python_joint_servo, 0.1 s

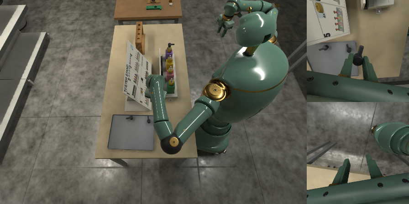R joints 95 74 -71 131 -126 129 -58, 361 -314 222, 0 0 -100, -94 35 0, 40. L joints 96 98 -76 135 140 -122 16, 302 408 207, 0 1 -100, -90 -44 0, 23. Torso joints 303. Base. Camera -18 704 1071, 34 -30 -89, -70 -71 -3
right.servo_j([1.656, 1.294, -1.238, 2.280, -2.206, 2.243, -1.015])
right.gripper.move(0.040)
left.servo_j([1.679, 1.713, -1.323, 2.349, 2.449, -2.130, 0.271])
left.gripper.move(0.023)
torso.move(0.303)
base.move(0.000, 0.000, 0.000)

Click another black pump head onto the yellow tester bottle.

right.servo_j([1.656, 1.295, -1.237, 2.280, -2.204, 2.242, -1.016])
left.servo_j([1.677, 1.528, -1.266, 2.318, 2.525, -2.195, 0.314])
left.gripper.move(0.015)
